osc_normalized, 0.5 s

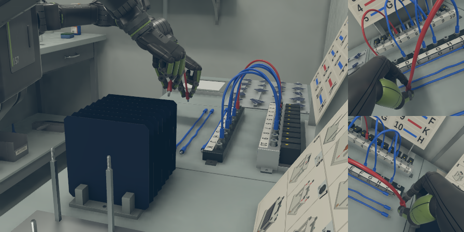R 471 -48 179, 5 18 -98, 96 -29 0, 0, tips 15 36 124, 16 56 125, 6 45 63, -10 43 56, -22 42 51. L 524 196 93, -1 -22 -97, -98 21 -3, 0, tips 15 -36 124, 16 -57 125, 7 -46 63, -10 -42 56, -22 -42 51. Base. Camera 475 -964 391, 1 95 -31, 100 0 2

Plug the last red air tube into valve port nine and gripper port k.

[0.175, -0.171, -0.011, 0.517, -0.153, -0.009, 1.00, 0.000, 0.000, 0.000, 0.000, 0.000, 0.000, 0.000, 0.000, 0.000, 0.000, 0.000, 0.000, 0.000, 0.000, 0.000, 0.028, -0.529, 0.360, -0.491, 0.092, 0.167, 0.99, 0.000, 0.000, 0.000, 0.000, 0.000, 0.000, 0.000, 0.000, 0.000, 0.000, 0.000, 0.000, 0.000, 0.000, 0.000, 0.000, 0.000, 0.000]
